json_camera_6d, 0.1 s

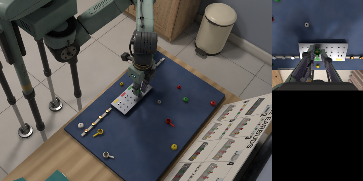R 9 -5 1159, -7 57 82, -64 61 -48, 18. Base. Camera 1006, 8 -57 -82
{"arm": {"position": [0.009, -0.005, 1.159], "rotation": [0.768, 0.556, -0.317, -0.635, 0.605, -0.480], "gripper": 0.018}, "base": [0.000, 0.000, 0.000]}

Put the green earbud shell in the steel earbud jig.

{"arm": {"position": [0.010, -0.004, 1.163], "rotation": [0.769, 0.556, -0.317, -0.635, 0.605, -0.480], "gripper": 0.015}, "base": [0.000, 0.000, 0.000]}
